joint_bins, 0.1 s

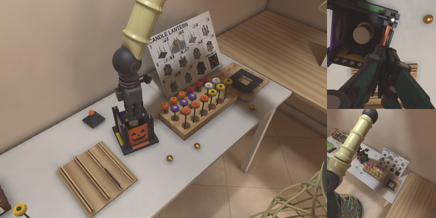R joints 126 40 11 110 109 33 18, 649 -395 195, 0 1 -100, -39 92 1, 2. Torso joints 842. Base. Camera 552 228 878, -1 -69 -73, -100 2 0

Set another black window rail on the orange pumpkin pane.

128 127 127 129 126 126 130 0 128 128 128 128
